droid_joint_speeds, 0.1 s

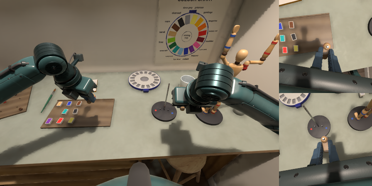R joints 58 40 -53 133 48 -111 73, 423 -157 174, 51 -3 -86, -6 -100 0, 15. L joints 66 50 -56 119 69 -95 41, 462 190 170, 33 -11 -94, -32 -95 0, 15. Torso joints 367. Base. Head 0 41. Camera 113 -1 503, 75 0 -66, 0 -100 0

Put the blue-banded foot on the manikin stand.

[-0.01, 0.02, 0.01, 0.01, 0.01, 0.02, -0.01, 1.00, 0.01, -0.02, -0.01, 0.00, -0.01, -0.01, 0.01, 1.00, 0.000, -0.002, -0.062, -0.01, 0.00, 0.00]
